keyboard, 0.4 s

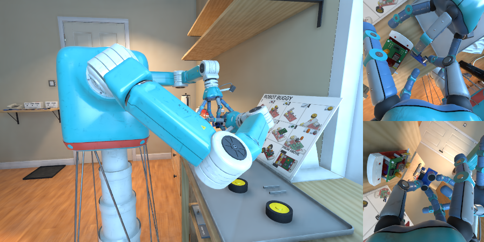R 172 153 793, -38 24 89, 17 -93 32, 10, tips 0 -11 123, 77 0 121, 0 13 123, -76 0 121. L 143 123 800, 10 97 -24, 36 -26 -90, 28, tips 0 21 124, 96 0 109, 0 -21 123, -92 0 112. Base. Camera 1111, 0 17 98, 100 1 0

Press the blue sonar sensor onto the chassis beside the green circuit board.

R> x10 L> d1 f16 s2 e1
